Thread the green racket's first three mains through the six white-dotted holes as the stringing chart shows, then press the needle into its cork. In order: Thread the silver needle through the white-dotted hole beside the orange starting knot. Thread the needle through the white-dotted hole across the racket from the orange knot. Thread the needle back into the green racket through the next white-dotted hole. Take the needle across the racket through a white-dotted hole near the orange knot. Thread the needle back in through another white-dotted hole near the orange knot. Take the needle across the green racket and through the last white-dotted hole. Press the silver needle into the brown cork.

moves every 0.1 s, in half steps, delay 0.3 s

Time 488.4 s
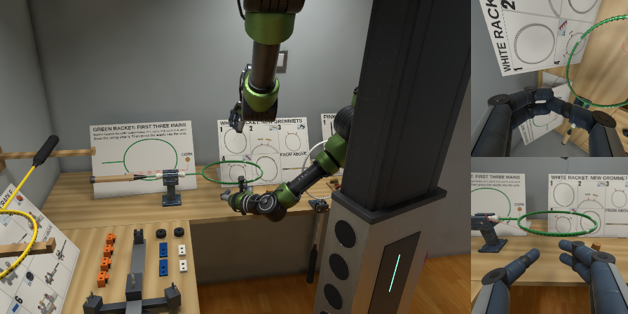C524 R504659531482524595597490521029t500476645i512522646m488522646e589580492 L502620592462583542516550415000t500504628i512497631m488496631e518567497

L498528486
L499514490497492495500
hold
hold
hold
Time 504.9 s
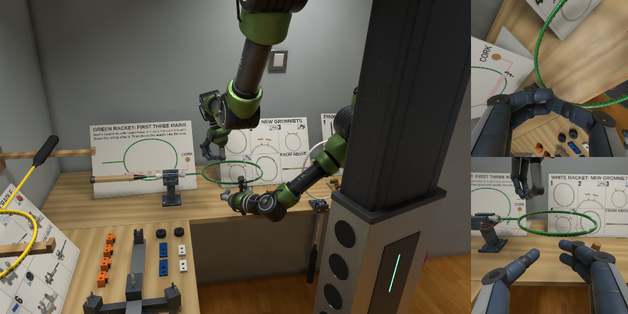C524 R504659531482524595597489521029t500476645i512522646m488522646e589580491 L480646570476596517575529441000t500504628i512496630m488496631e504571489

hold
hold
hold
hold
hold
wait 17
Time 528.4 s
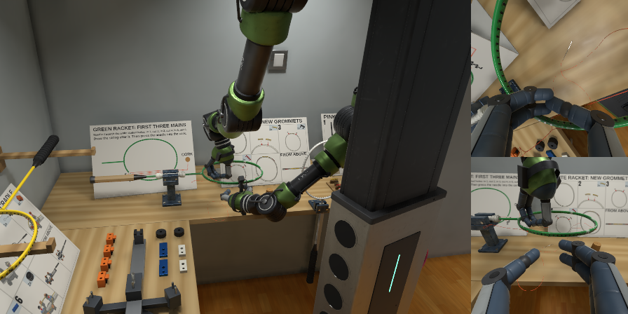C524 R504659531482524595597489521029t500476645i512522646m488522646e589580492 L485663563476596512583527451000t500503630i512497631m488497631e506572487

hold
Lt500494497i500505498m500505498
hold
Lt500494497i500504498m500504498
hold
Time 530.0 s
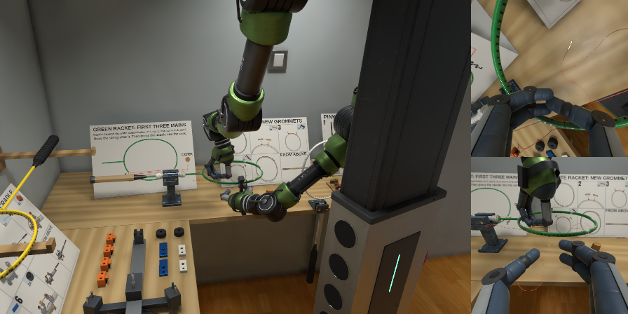C524 R504659531482524595597489521029t500476645i512522646m488522646e589580492 L485663563476596512583527451000t500503629i512497630m488497631e506572487

Lt500501500
Lt500494497i500504498m500504498
hold
hold
Lt500496498m500504498
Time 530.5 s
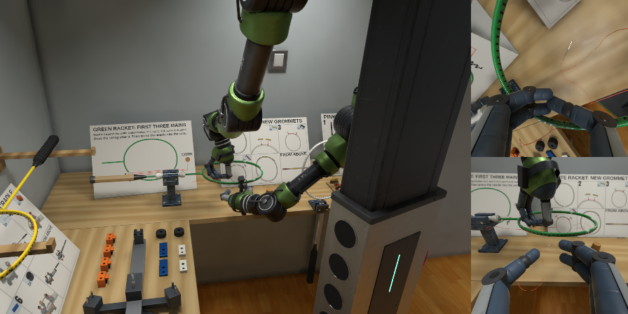C524 R504659531482524595597489521029t500476645i512522646m488522646e589580492 L485663563476596512583527451000t500505629i512496631m488496631e506572487

Lt500496498
Lt500502501i500499500m500499500
hold
Lt500501500i500501500
Lt500499499i500502499m500501499
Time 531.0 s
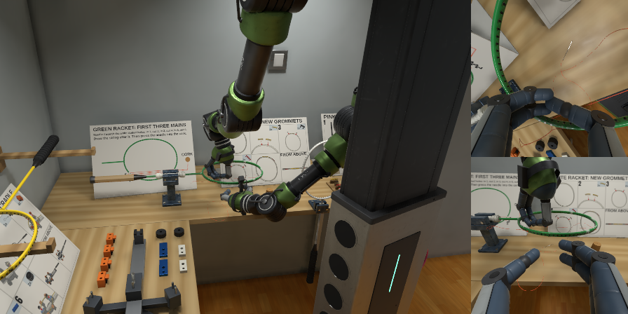C524 R504659531482524595597489521029t500476645i512522646m488522646e589580492 L485663563476596512583527451000t500503629i512497630m488497631e506572487

Lt500494497i500505498m500505498
hold
Lt500495498
hold
Lt500502501i500499500m500499500
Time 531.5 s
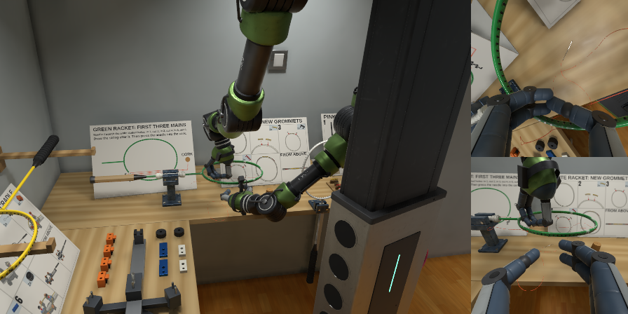C524 R504659531482524595597489521029t500476645i512522646m488522646e589580492 L485663563476596512583527451000t500504629i512496631m488496631e506572487

hold
hold
Lt500494497i500505498m500505498
Li500505498
hold
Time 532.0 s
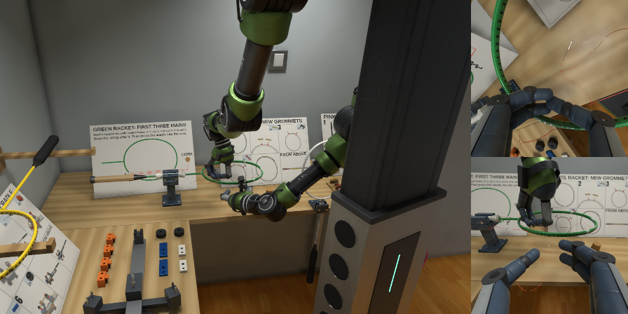C524 R504659531482524595597489521029t500476645i512522646m488522646e589580492 L485663563476596512583527451000t500505630i512496631m488496631e506572487

hold
Lt500502500i500499499m500499499
hold
hold
Lt500499499i500501499m500501499
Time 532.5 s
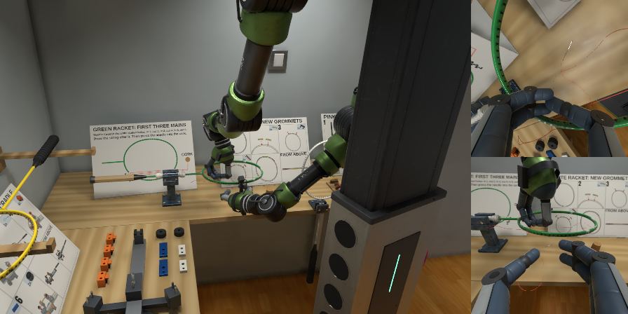C524 R504659531482524595597489521029t500476645i512522646m488522646e589580492 L485663563476596512583527451000t500503629i512497631m488497631e506572487

Lt500494497i500505498m500505498
hold
Lt500495498
hold
Lt500502501i500499500m500499500
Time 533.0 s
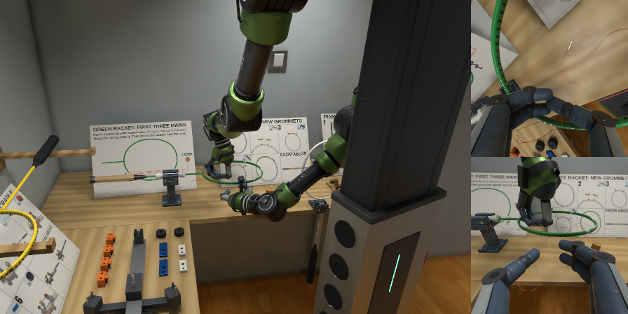C524 R504659531482524595597489521029t500476645i512522646m488522646e589580492 L485663563476596512583527451000t500504629i512496630m488496630e506572487

hold
hold
Lt500494497i500505498m500505498
Lt500494497i500505498
hold
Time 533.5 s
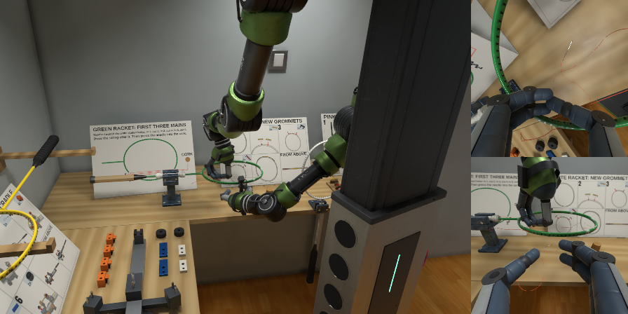C524 R504659531482524595597489521029t500476645i512522646m488522646e589580492 L485663563476596512583527451000t500504629i512496631m488496631e506572487

hold
Lt500502501i500499500m500499500
hold
Lt500502500
Lt500494497i500505498m500505498
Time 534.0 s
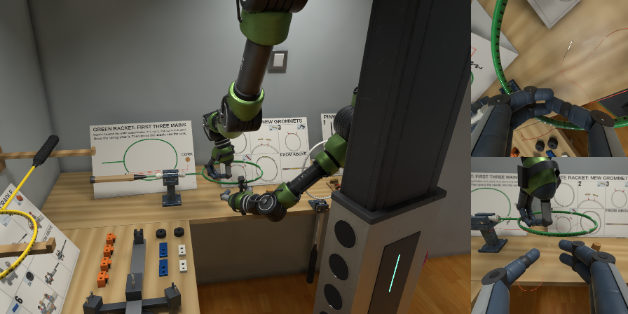C524 R504659531482524595597489521029t500476645i512522646m488522646e589580492 L485663563476596512583527451000t500503629i512497631m488497631e506572487

Lt500494497
Li500504498m500504498
hold
Lt500502501i500499500m500499500
hold
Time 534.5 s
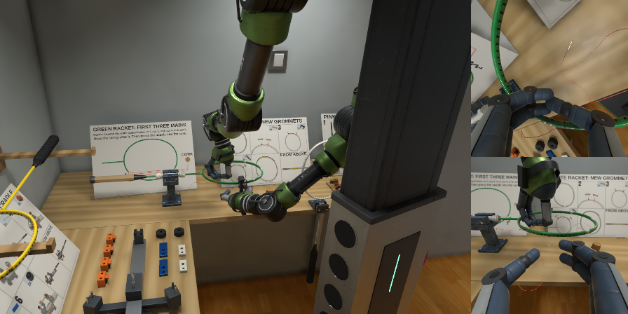C524 R504659531482524595597489521029t500476645i512522646m488522646e589580492 L485663563476596512583527451000t500503629i512497631m488497631e506572487

Lt500502500m500499499
Lt500494497i500504498m500505497
Lt500494497
Li500504498
hold
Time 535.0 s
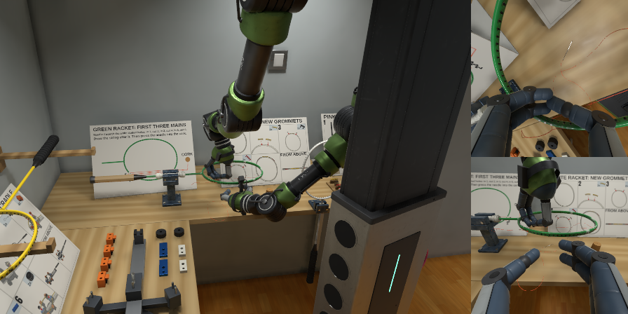C524 R504659531482524595597489521029t500476645i512522646m488522646e589580492 L485663563476596512583527451000t500505630i512496631m488496631e506572487

hold
Lt500502501i500499500m500499500
hold
Lt500502500
Lt500495497i500505498m500505498
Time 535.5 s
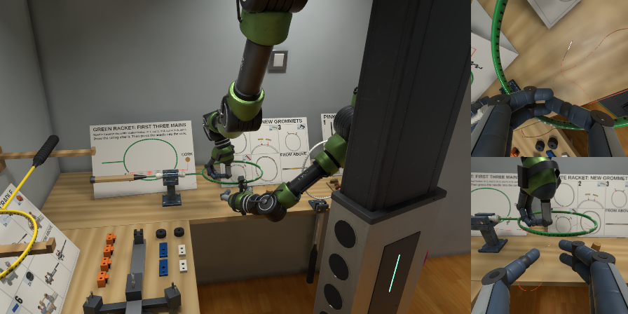C524 R504659531482524595597489521029t500476645i512522646m488522646e589580492 L485663563476596512583527451000t500503629i512497631m488497631e506572487

Lt500494497
hold
hold
Lt500502501i500499500m500499500
Lt500502500
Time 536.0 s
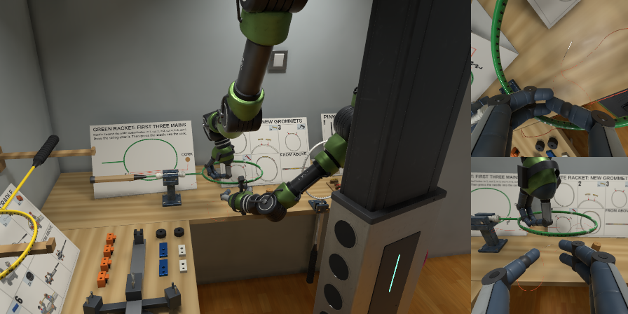C524 R504659531482524595597489521029t500476645i512522646m488522646e589580492 L485663563476596512583527451000t500503629i512497631m488497631e506572487

hold
Lt500494497i500505497m500505497
hold
Li500504498
Lt500496498m500504498
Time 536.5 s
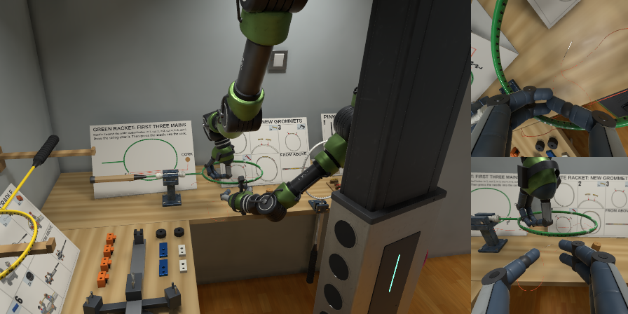C524 R504659531482524595597489521029t500476645i512522646m488522646e589580492 L485663563476596512583527451000t500505629i512496631m488496631e506572487

Lt500502501i500499500m500499500
hold
hold
Lt500495497i500505497m500505497
Li500505498
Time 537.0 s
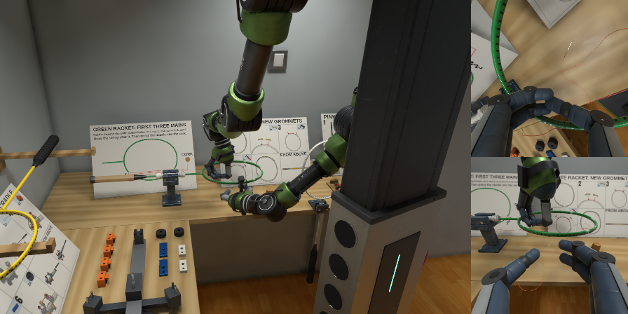C524 R504659531482524595597489521029t500476645i512522646m488522646e589580492 L485663563476596512583527451000t500503629i512496631m488497631e506572487

Lm500505498
hold
hold
Lt500502501i500499500m500499500
hold
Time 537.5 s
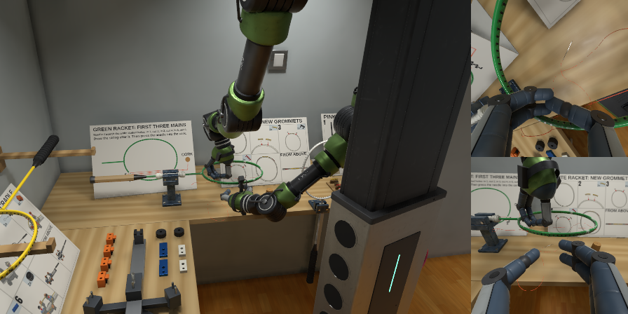C524 R504659531482524595597489521029t500476645i512522646m488522646e589580492 L485663563476596512583527451000t500503629i512497631m488497631e506572487

hold
Lt500494497i500504497m500505497
hold
Li500504498
Lm500504498
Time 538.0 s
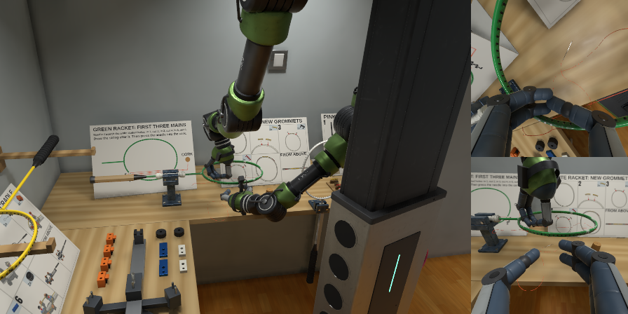C524 R504659531482524595597489521029t500476645i512522646m488522646e589580492 L485663563476596512583527451000t500505630i512496631m488496631e506572487

hold
Lt500503501i500499500m500499500
hold
Lt500502500
Lt500494497i500505498m500505498
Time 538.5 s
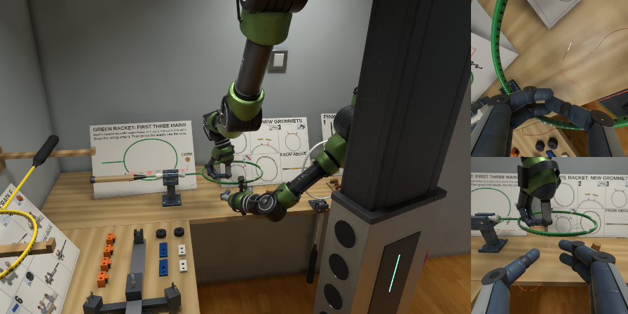C524 R504659531482524595597489521029t500476645i512522646m488522646e589580492 L485663563476596512583527451000t500503629i512496631m488497631e506572487

hold
hold
L502490499499504498500t500496498
L502480501501508498500t500499498i500501498m500501498
L505466505501516498500t500504500i500497499m500497499
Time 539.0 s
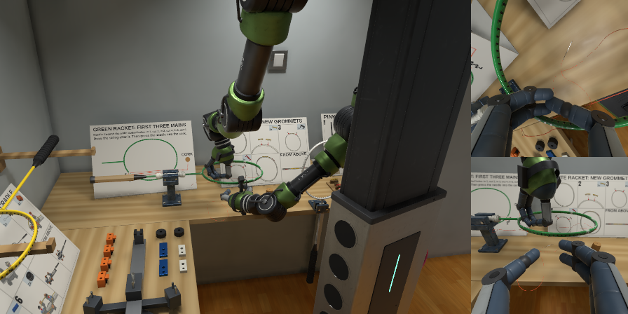C524 R504659531482524595597489521029t500476645i512522646m488522646e589580492 L485663563476596512583527451000t500503629i512496631m488497631e506572487

L510454506501522496500t500507501i500494500m500494500
L513448511499536496500t500507501m500494500
L514448513497550495500
L512456515495566497500t500502500i500498500
L512460515495576495500
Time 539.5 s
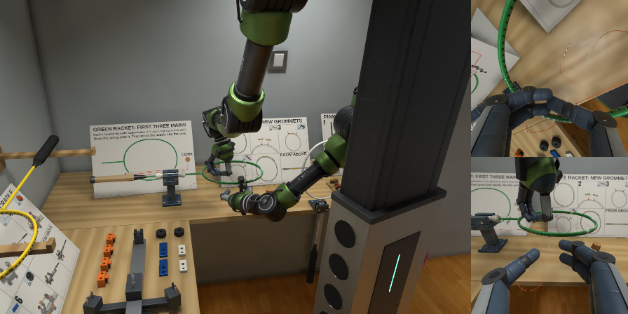C524 R504659531482524595597489521029t500476645i512522646m488522646e589580492 L485660564478597513581526447000t500505629i512495630m488496630e506573486

L514464515493584498500
L517468516493586498500
L515470517493586498500
L513474517491586498500
L510478514492586500500
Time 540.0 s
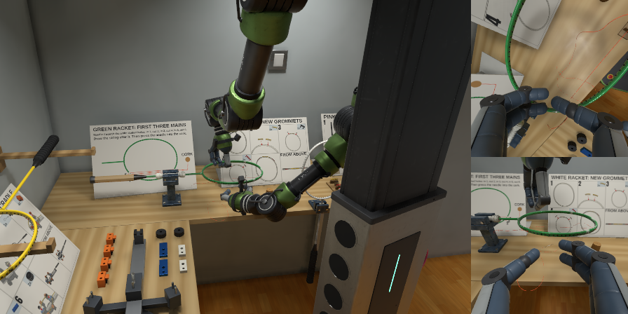C524 R504659531482524595597489521029t500476645i512522646m488522646e589580492 L488651567487597518556522420003t500511630i512490631m488490630e506571489

L510480514490586503500
L509484510491586504500
L511486512491586504500
L511488510491586506500
L510488508491586506500
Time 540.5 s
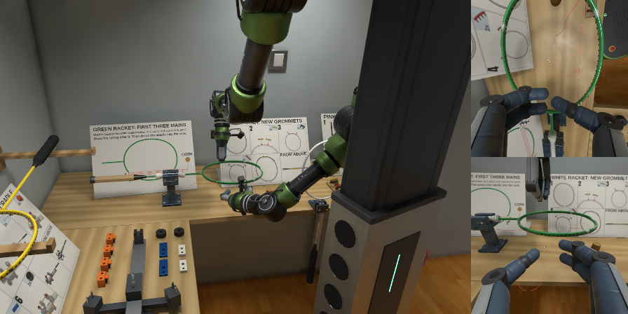C524 R504659531482524595597489521029t500476645i512522646m488522646e589580491 L491646570500599517497517402003t500511630i512490631m488490630e508568495

L508488508493588506500
L506490509493588506500
L508492508493588506500
L508492506493586506500
L507494504494586508500
